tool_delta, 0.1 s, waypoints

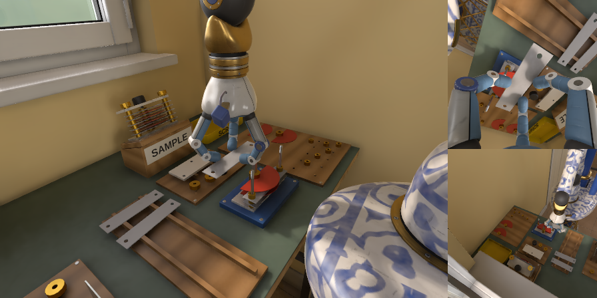R 2 239 392, -1 100 0, -79 -1 62, 38, tips 0 -28 133, 23 14 132, -22 14 132. Base. Camera 365, -2 49 87, 100 5 0

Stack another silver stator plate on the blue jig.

R445479499501499501485t500502499i499499499m501498499 B500500500
